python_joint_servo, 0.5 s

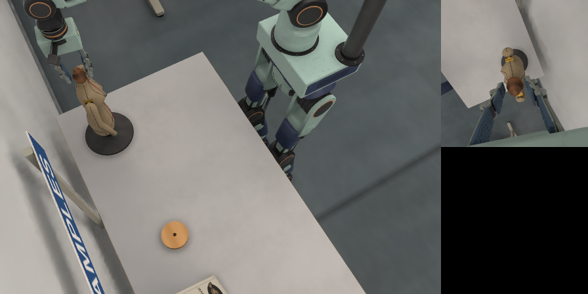R joints 18 53 8 47 -6 80 87, 668 -167 387, 0 0 -100, 99 -16 0, 48. Torso joints 454. Base. Camera 644 615 1344, -21 -36 -91, -88 48 1
arm.servo_j([0.313, 0.934, 0.140, 0.822, -0.113, 1.393, 1.524])
arm.gripper.move(0.048)
torso.move(0.454)
base.move(0.000, 0.000, 0.000)

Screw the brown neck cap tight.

arm.servo_j([0.366, 0.938, 0.272, 0.836, -0.232, 1.390, 0.691])
